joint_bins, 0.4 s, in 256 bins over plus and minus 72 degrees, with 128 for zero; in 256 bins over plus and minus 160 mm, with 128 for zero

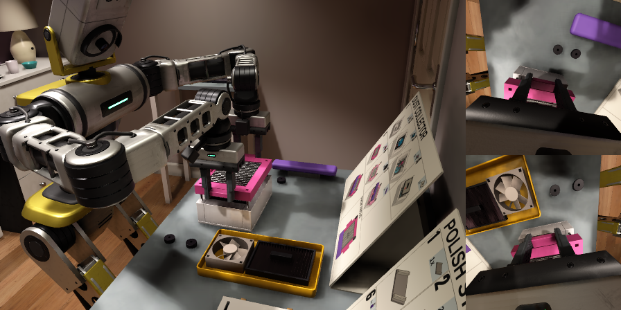R joints 92 25 -87 108 -87 93 -8, 382 -49 900, 0 0 -100, -100 -2 0, 43. L joints 92 46 -86 118 -86 94 163, 379 154 901, 0 0 -100, 100 2 0, 43. Torso joints 325. Base. Camera 710 -734 1351, -35 83 -43, 93 36 -6

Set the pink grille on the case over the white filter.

126 128 127 128 126 127 128 83 126 128 127 128 126 127 128 83 128 128 128 128
